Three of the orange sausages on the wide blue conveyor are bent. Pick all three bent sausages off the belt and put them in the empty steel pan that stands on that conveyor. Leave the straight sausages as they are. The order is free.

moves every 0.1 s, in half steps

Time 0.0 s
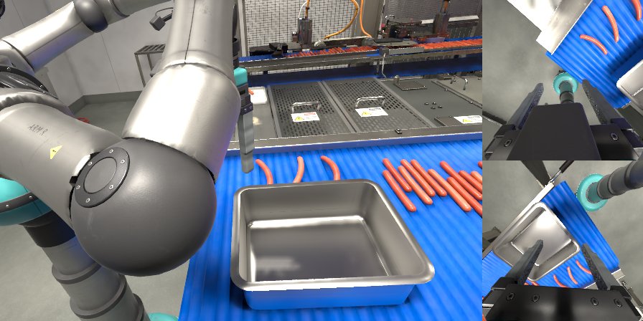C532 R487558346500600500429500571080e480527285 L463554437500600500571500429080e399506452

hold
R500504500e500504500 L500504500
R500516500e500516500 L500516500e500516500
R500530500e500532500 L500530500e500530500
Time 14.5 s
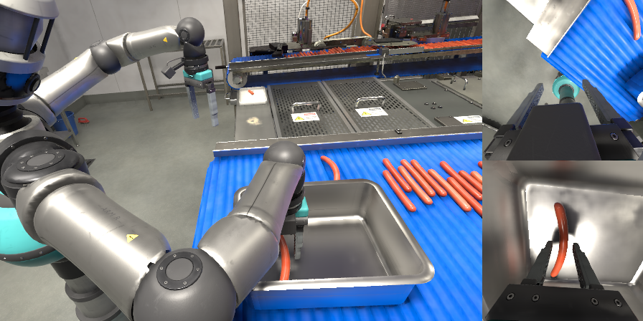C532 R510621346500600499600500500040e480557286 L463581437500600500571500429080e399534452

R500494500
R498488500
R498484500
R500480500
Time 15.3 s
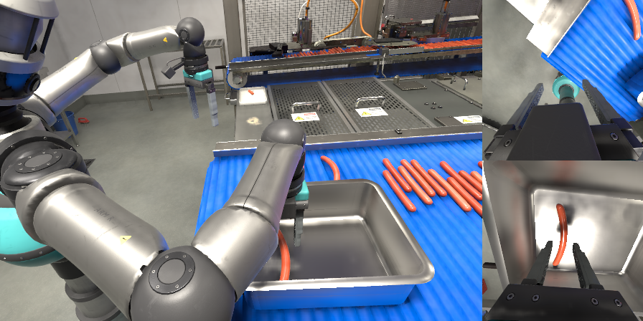C532 R510610346500600499600500500040e480555286 L463581437500600500571500429080e399534452

R502444502
R501438506
R504434518
R509436531502504500500
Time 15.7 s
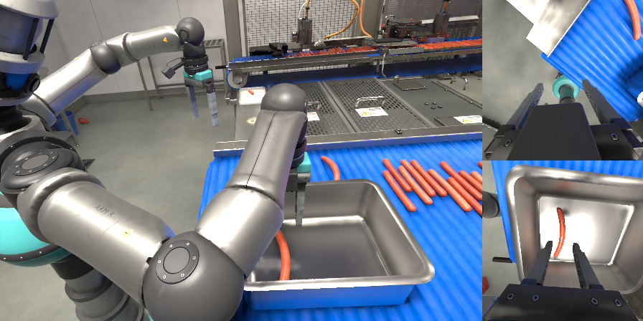C532 R510596349500600500600500499040e482554289 L463581437500600500571500429080e399534452

R514448547504506500500e524482542
R517462560504506500500e527476551
R518478568504508500500e529482557
R519490572504508498500
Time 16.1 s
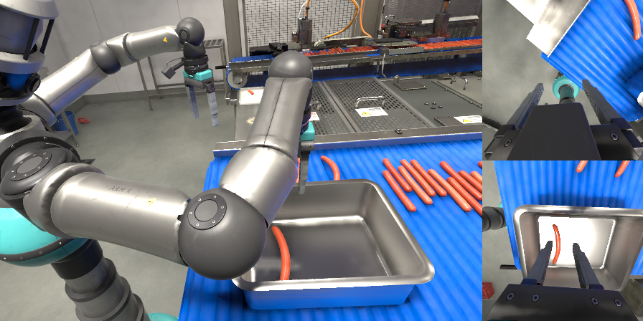C532 R514589362500600503600500494040e488550299 L463581437500600500571500429080e399534452

R519498574504508498500
R519500576506508499500
R521500574506508499500
R521500572506506499500
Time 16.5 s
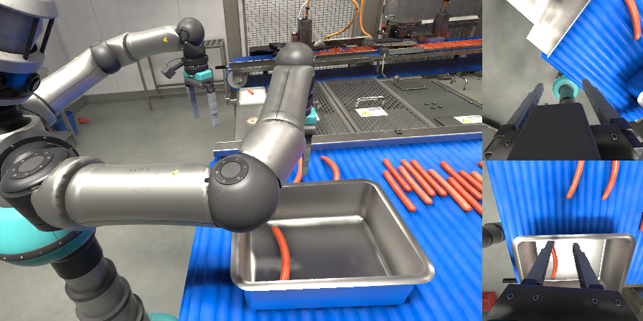C532 R519589378501600506599500488040e493548313 L463581437500600500571500429080e399534452

R521502574506506499500
R519502574504508498500
R519502574504508498500
R521504574506508499500
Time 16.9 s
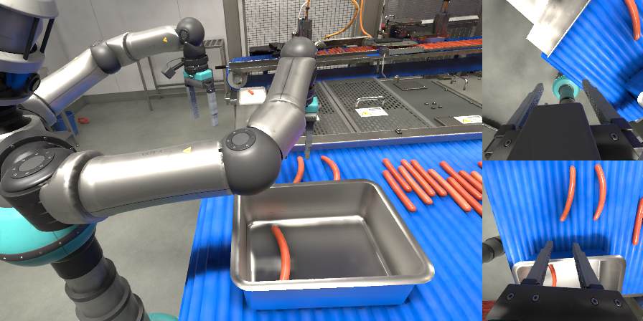C532 R523589395501600510598500483040e495547327 L463581437500600500571500429080e399534452

R521508572506508499500
R522514570504508498500
R520526566504506498500
R518538562506506497500
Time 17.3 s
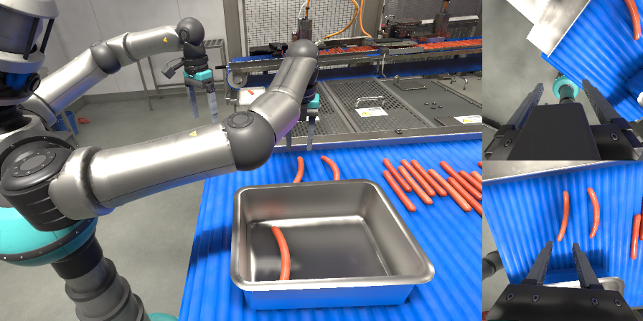C532 R527594410502599513597501477040e494548342 L463581437500600500571500429080e399534452

R517548552506508497500
R514556541504508498500
R509562531504506498500
R506564523
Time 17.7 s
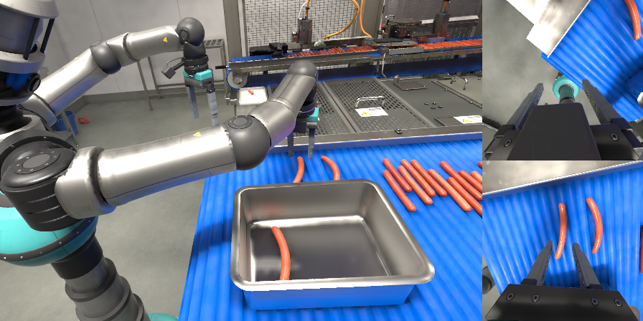C532 R530606418504599516596500472040e493553350 L463581437500600500571500429080e399534452

R505560514
R503554510
R501546510
R501538508
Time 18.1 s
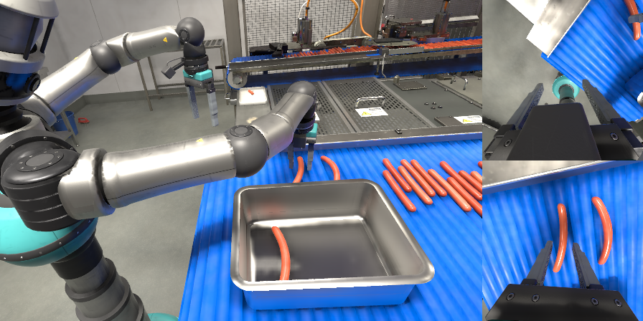C532 R530617420504599516596500472040e492559353 L463581437500600500571500429080e399534452

R501530506
R500524504
R500516502
R500512502
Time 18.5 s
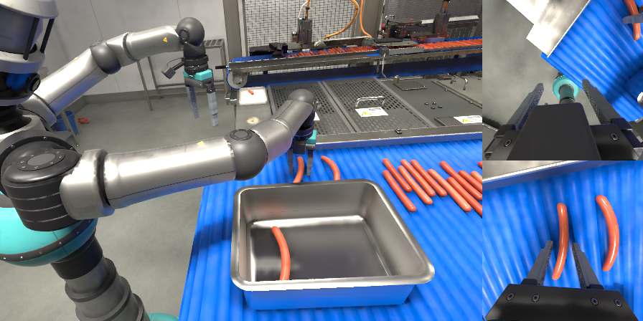C532 R531622421505599516596500472040e492561354 L463581437500600500571500429080e399534452

hold
hold
hold
R500500500500500500497
hold
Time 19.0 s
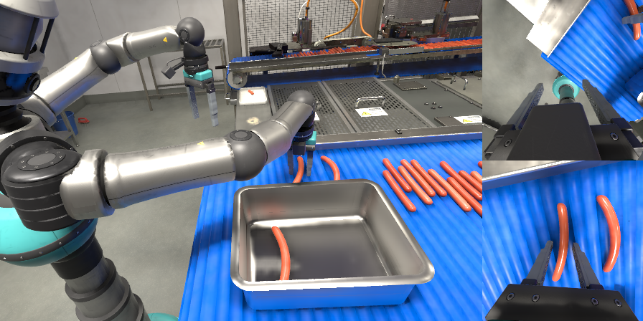C532 R531623421504599516596500472037e492562354 L463581437500600500571500429080e399534452

R500500500500500500497
hold
R500500500500500500497
hold
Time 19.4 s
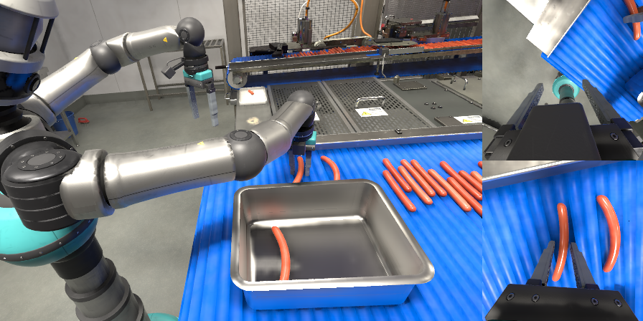C532 R531623421504599516596500472031e492562354 L463581437500600500571500429080e399534452

R500500500500500500497
hold
R500500500500500500497
hold
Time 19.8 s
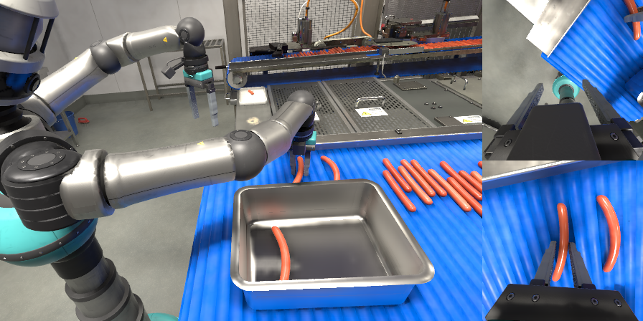C532 R531623421505599516596500472025e492562354 L463581437500600500571500429080e399534452

R500500500500500500497
hold
R500500500500500500497
hold
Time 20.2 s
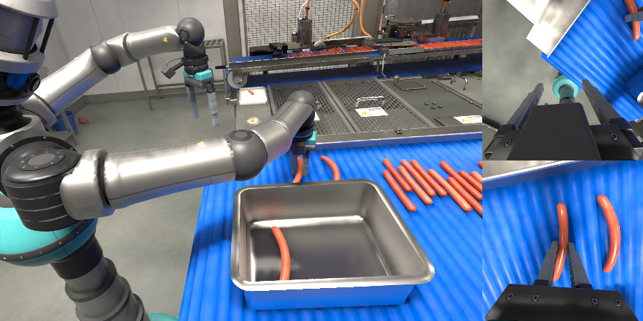C532 R531623421505599516596500472020e492562354 L463581437500600500571500429080e399534452

R500500500500500500497
hold
R500500500500500500497
hold
R500500500500500500497
hold
R500500500500500500497
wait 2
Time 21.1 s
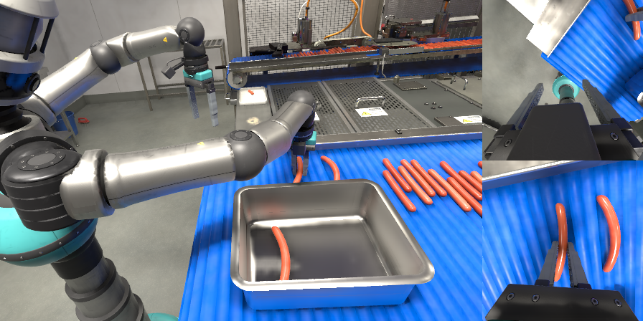C532 R531623421505599516596500472017e492562355 L463581437500600500571500429080e399534452

R500494500
R500488498
R500482498
R498478496
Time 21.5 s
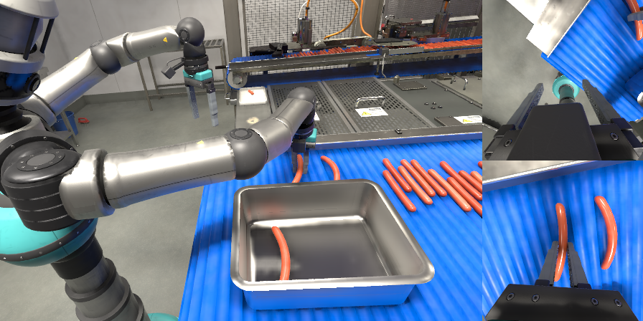C532 R530620421505599516596500472017e492561354 L463581437500600500571500429080e399534452

R498470496
R499462494
R499454492
R499448488
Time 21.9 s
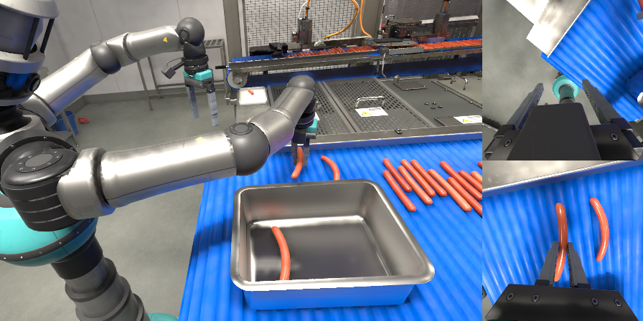C532 R530611419505599516596500472017e493557352 L463581437500600500571500429080e399534452

R499442488500498500500
R497438486500496500500e503464488
R496434478500494502500
R495434467500492502500
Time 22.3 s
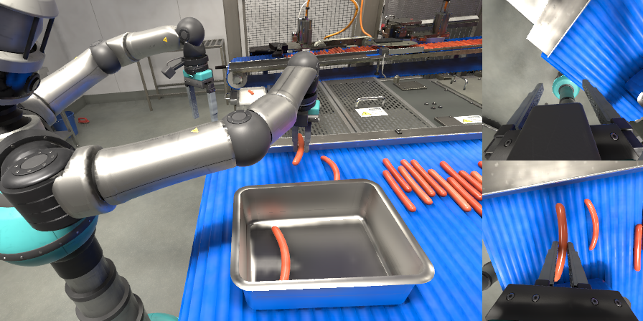C532 R529597415504599517597501476017e493550349 L463581437500600500571500429080e399534452

R494444455500492500500
R495454443500492500500
R494468433500494500500
R493480429500494500500
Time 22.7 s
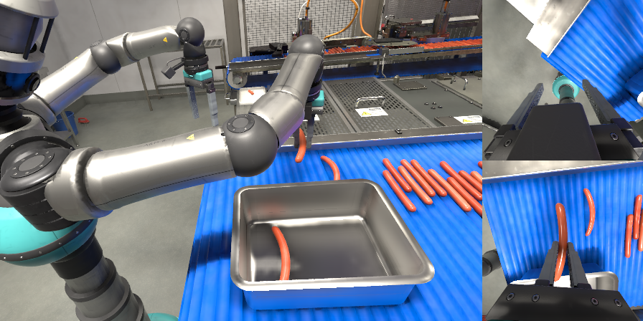C532 R528588402503599517598500481017e495547337 L463581437500600500571500429080e399534452

R495490427500492502500
R495496425498492502500
R495500423498494500500
R493500421500494500500
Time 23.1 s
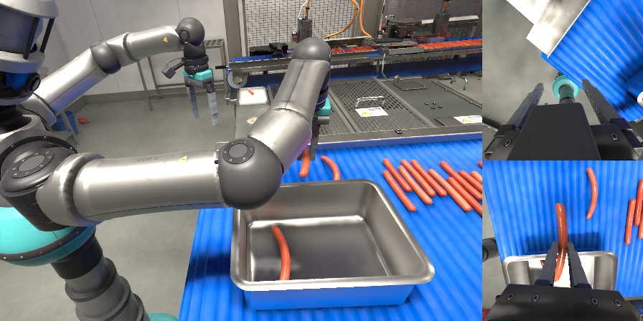C532 R527587386503599517599500486017e495548321 L463581437500600500571500429080e399534452

R495500421500492502500
R497500423500492502500
R497498425500492502500
R495500421500492500500
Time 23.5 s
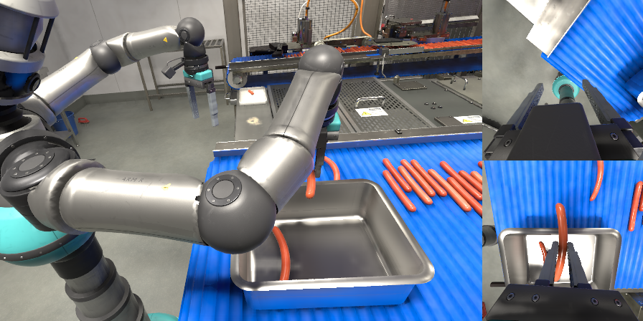C532 R526587369501599517600501492017e491550307 L463581437500600500571500429080e399534452

R493502421500492500500
R495508425498494500500
R494520431498494500500
R494534437500494502500
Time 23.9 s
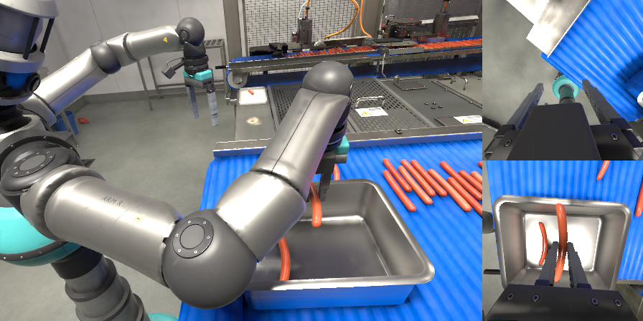C532 R525591353501599517600500497017e486552294 L463581437500600500571500429080e399534452

R495550449500494502500
R499564464
R500570482500498500500
R501568494
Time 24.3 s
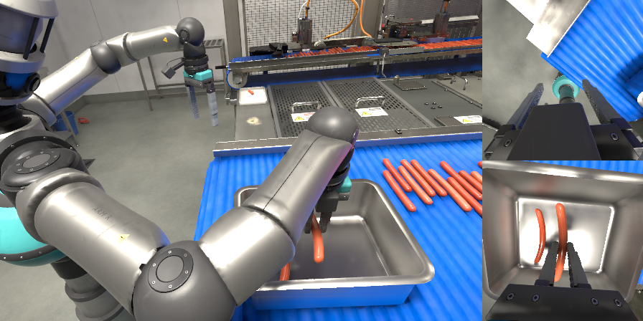C532 R524604347499599517600501500017e481554286 L463581437500600500571500429080e399534452

R500562496
R500554498
R500548500
R500540500
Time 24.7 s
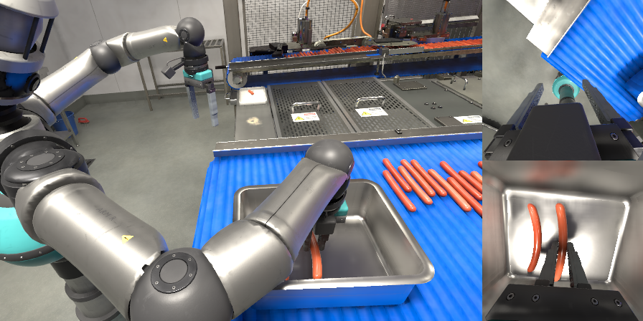C532 R524616346499599517600501500017e480556285 L463581437500600500571500429080e399534452

R500530500
R500522500
R502516500
R500512500
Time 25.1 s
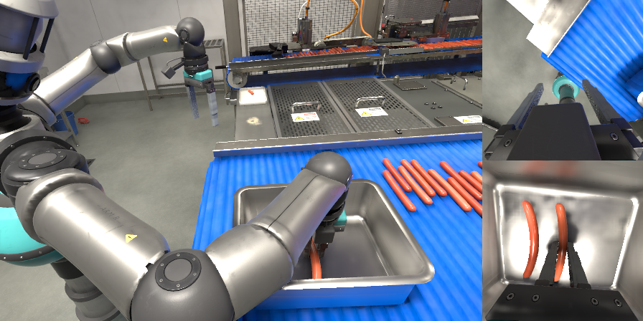C532 R525621346499599517600501500017e480556286 L463581437500600500571500429080e399534452

R500506500
hold
hold
R500500500500500500514
hold
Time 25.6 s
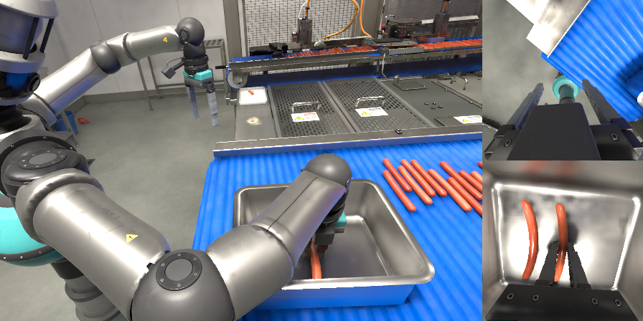C532 R525621346500599517600501500017e480557286 L463581437500600500571500429080e399534452

hold
hold
hold
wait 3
R500496500
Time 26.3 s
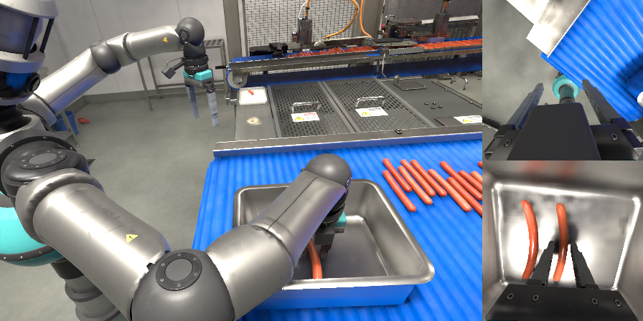C532 R525621346499599517600501500031e480557286 L463581437500600500571500429080e399534452

R500490500
R500484500
R500478500
R498472498
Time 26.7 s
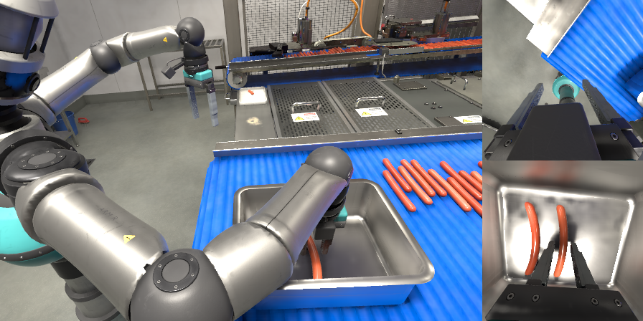C532 R525617346500599517600500500031e480556285 L463581437500600500571500429080e399534452

R500466500
R500456500
R500448502
R500444502
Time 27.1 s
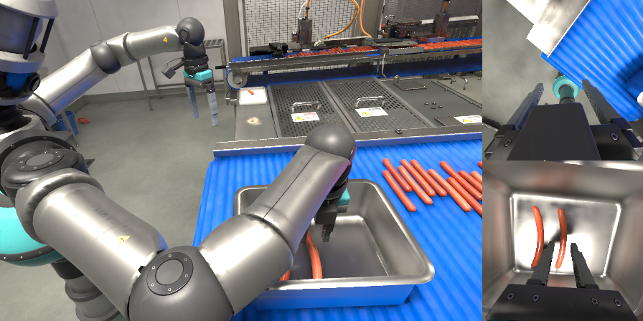C532 R524607346500599517600500500031e480555285 L463581437500600500571500429080e399534452

R503440506
R506436517502500498500
R511438529
R516446542504500496500
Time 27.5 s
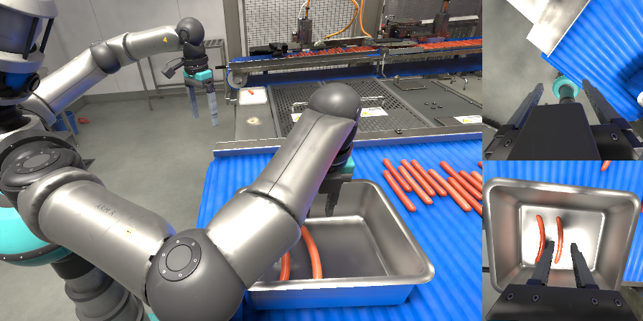C532 R526594351501598519600499500031e483554289 L463581437500600500571500429080e399534452

R521462552507502495500e521486538
R525474559507502495500e521486538
R526484563507502495500e522490542
R528494567507502493500e522492546
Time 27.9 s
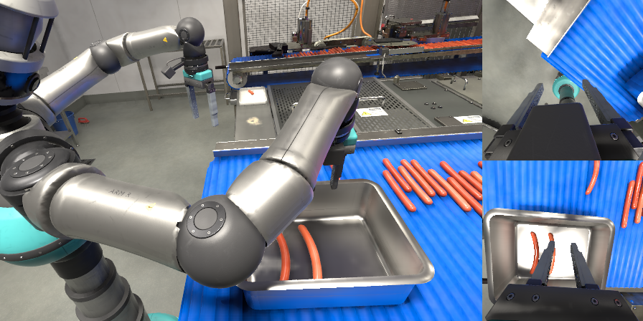C532 R532588364505597524600495498031e488551298 L463581437500600500571500429080e399534452

R528498567507502493500
R528500567507502493500
R528502567509502493500
R528502567509502495500
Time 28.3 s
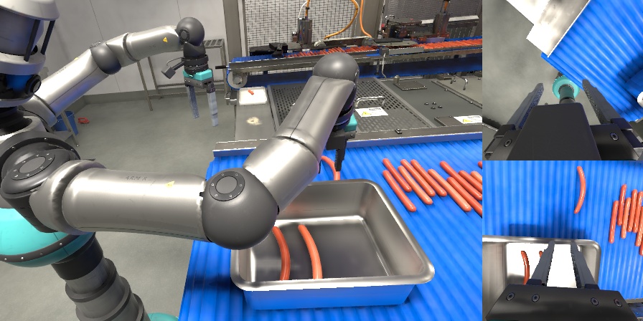C532 R538589379510595528599491496031e492550308 L463581437500600500571500429080e399534452

R530500567507502495500
R528502569507502493500
R526508569507502493500
R526516565507502493500
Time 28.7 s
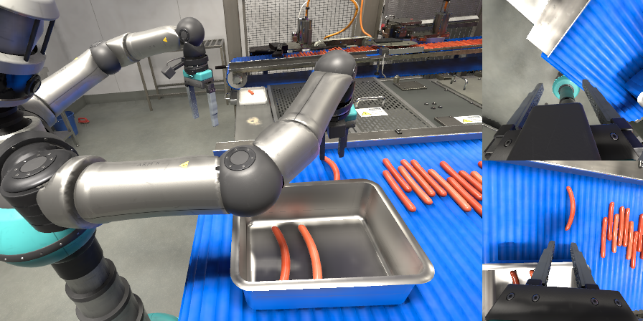C532 R544590393514593533599487495031e495550320 L463581437500600500571500429080e399534452

R526522565509502493500
R525532561509502493500
R523540554507502495500
R522548548505500494500
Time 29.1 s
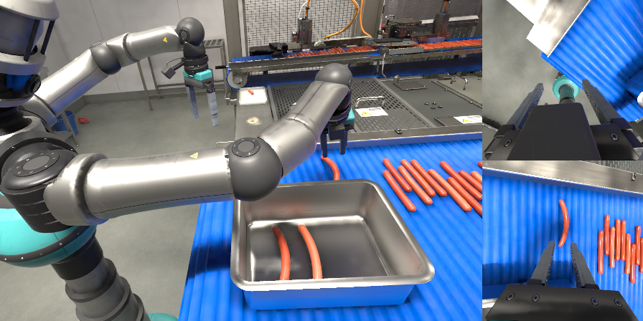C532 R549597406519591537598483493031e496553331 L463581437500600500571500429080e399534452

R520554542505500494500
R517558532
R518556526
R516552524
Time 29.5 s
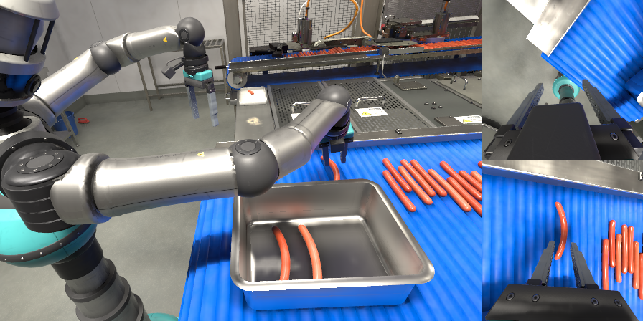C532 R553610413520590538598481492031e495558339 L463581437500600500571500429080e399534452

R512548521
R508542517
R507534513
R507526511
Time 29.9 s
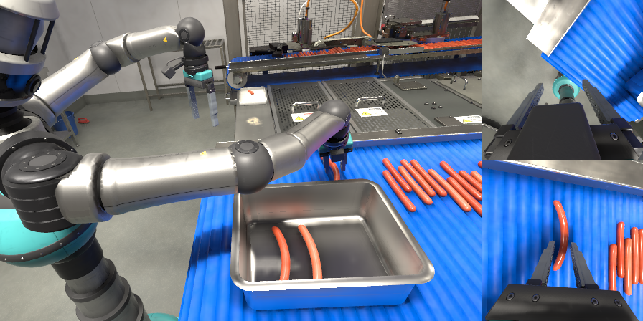C532 R555618416520590538598481492031e494562346 L463581437500600500571500429080e399534452

R507520509
R503516506
R502512504
hold
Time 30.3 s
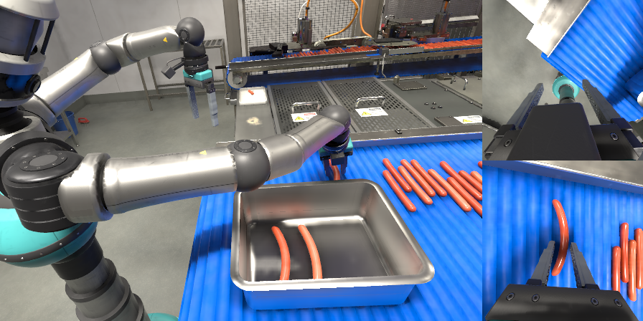C532 R556621418520590539598481492031e493564349 L463581437500600500571500429080e399534452

hold
hold
R500502502500500500497
hold
R502502500500500500497
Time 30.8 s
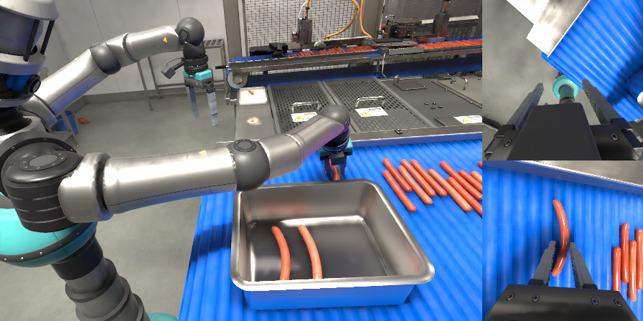C532 R555621418520590539598481493025e493564350 L463581437500600500571500429080e399534452

hold
R502502500500500500497
hold
R502502500500502500497
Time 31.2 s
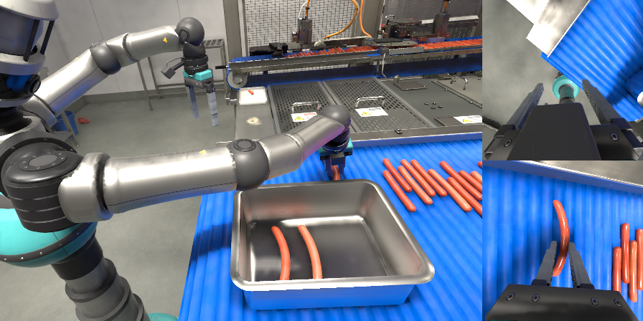C532 R556621418520590539598482492020e493564350 L463581437500600500571500429080e399534452

hold
R500502500500500498497
hold
R500500500500500500497
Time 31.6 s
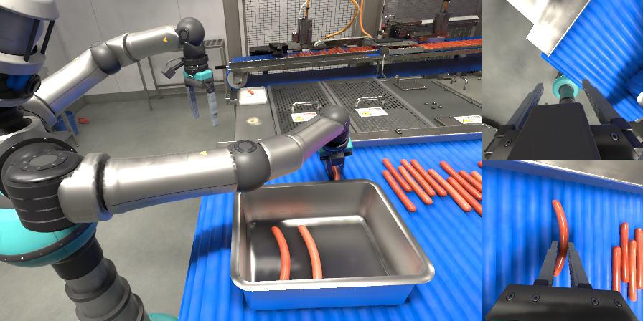C532 R556621418521590539598481492019e493564349 L463581437500600500571500429080e399534452

R500500500500500502497
R500500500500498500497
hold
R500502500500500500497
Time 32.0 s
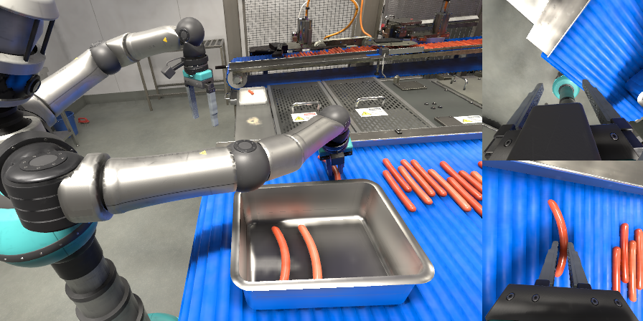C532 R556621418520590539598481492017e493564349 L463581437500600500571500429080e399534452

R500502500500500500497
R500502500500500500497
R502502500500500500497
hold
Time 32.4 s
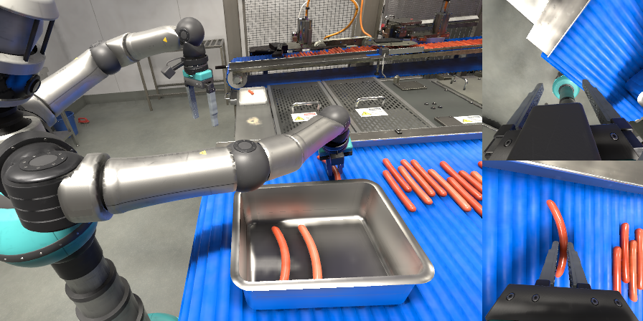C532 R555621418520590539598481492016e493564349 L463581437500600500571500429080e399534452

hold
R502496498498500500497
R500492498
R498484500
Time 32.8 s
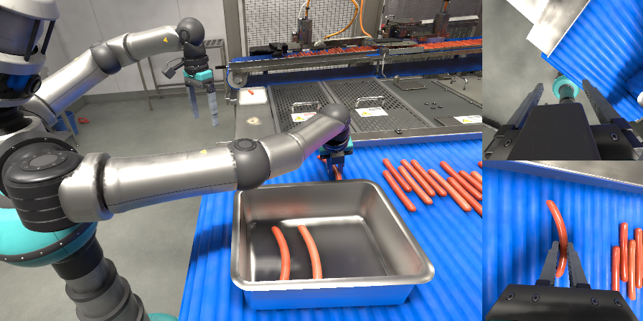C532 R556620418520590538598482492016e493563350 L463581437500600500571500429080e399534452

R496480500
R496474498
R494468497
R494460495
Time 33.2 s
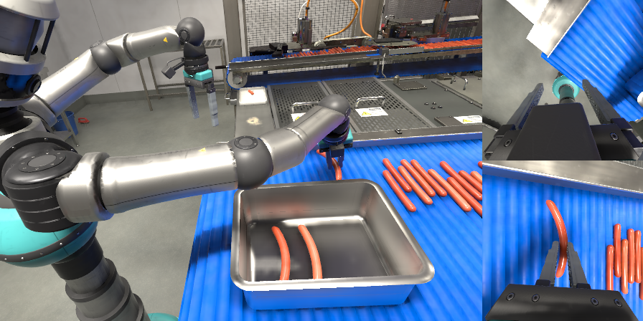C532 R555614417520590538598481492016e494561347 L463581437500600500571500429080e399534452

R494456495
R495448493
R493442491
R491436489
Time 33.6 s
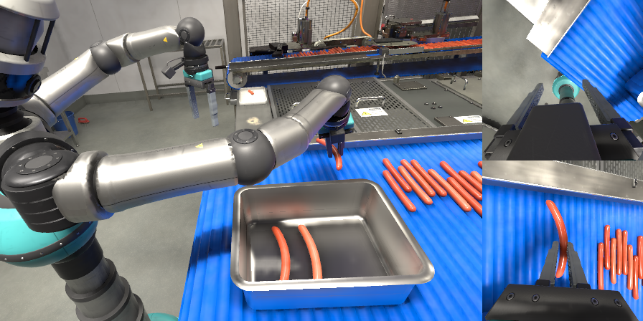C532 R553602415520590538598481492016e495556344 L463581437500600500571500429080e399534452

R489434485
R488436475
R487442465
R488452453502502504500
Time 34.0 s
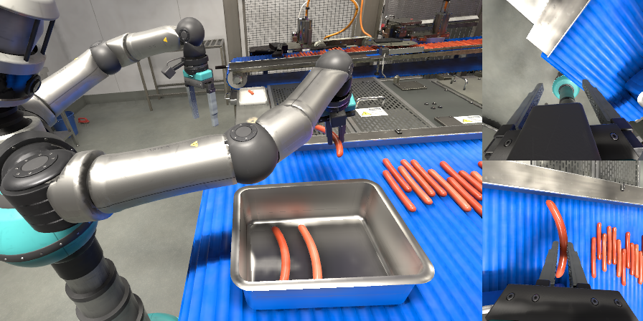C532 R551589409520590538598481492016e495550337 L463581437500600500571500429080e399534452

R489462443501504506500
R490478433500504504500
R491488429500504504500
R491496429499504506500e494496437
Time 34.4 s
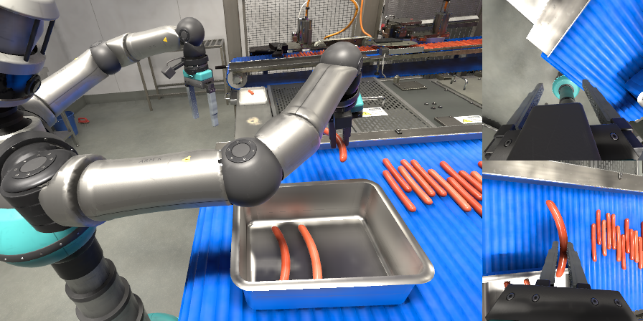C532 R548584395519591538598485488016e495549324 L463581437500600500571500429080e399534452

R493498429499506506500
R492498431499506506500
R491498429499504506500
R493498429499504506500
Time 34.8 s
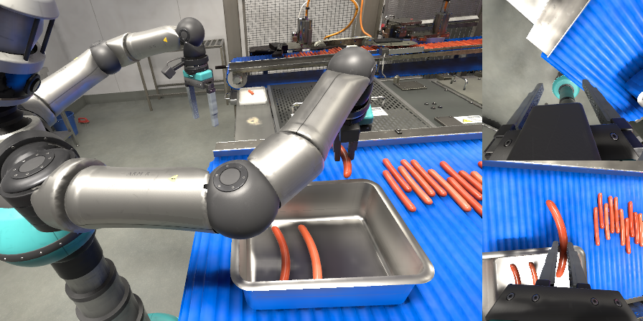C532 R547584379517591537598489484016e493549311 L463581437500600500571500429080e399534452

R495500427500504504500
R491500429500504504500
R486500430499504506500
R489500429499504506500
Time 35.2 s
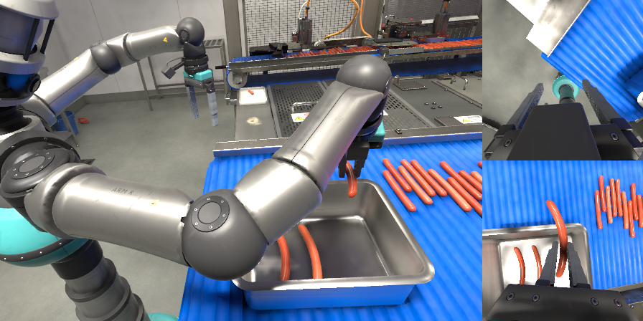C532 R544584364515592536598492481016e489551300 L463581437500600500571500429080e399534452

R493504429499506506500
R492514431499506506500
R490524435500504504500
R493538447500504504500
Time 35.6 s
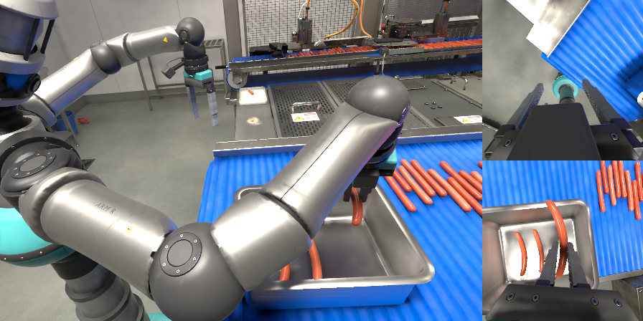C532 R543588349513592536597495478016e483553290 L463581437500600500571500429080e399534452

R496554461497504506500
R498564480
R497568492
R498564496
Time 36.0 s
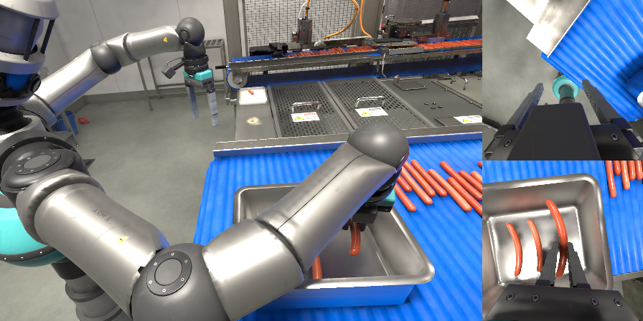C532 R542602345511593535597497476016e480555286 L463581437500600500571500429080e399534452

R498560498
R498552500
R498548498
R500542498
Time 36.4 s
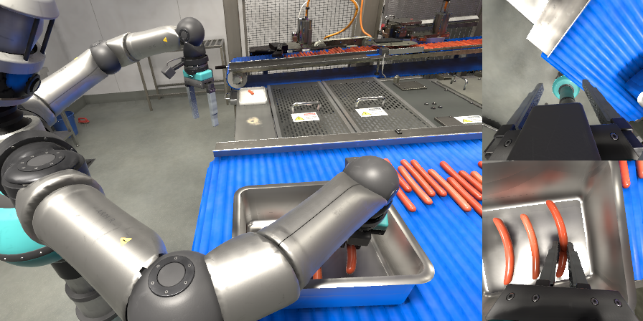C532 R542613345511593535597497476016e480556285 L463581437500600500571500429080e399534452

R500534500
R500528500
R500522500
R500516500
